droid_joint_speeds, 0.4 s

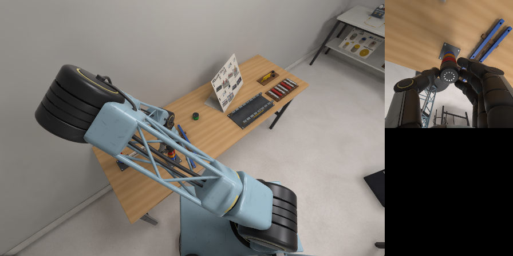R joints -69 56 -40 121 76 34 7, 493 308 989, 0 1 -100, 81 -58 0, 44, tips 0 -33 176, 30 27 177, 0 34 179, -30 26 177. Torso joints 755. Base. Camera 10 200 1894, 56 -3 -83, -6 -100 0

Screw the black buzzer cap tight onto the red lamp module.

[-0.12, 0.10, -0.16, 0.00, 0.13, 0.15, 1.53, 0.81, 0.000, 0.000, 0.000, 0.000, 0.000, 0.000, 0.000, 0.000, 0.000, 0.000, 0.000, 0.000, 0.001, 0.000, 0.000, 0.000]
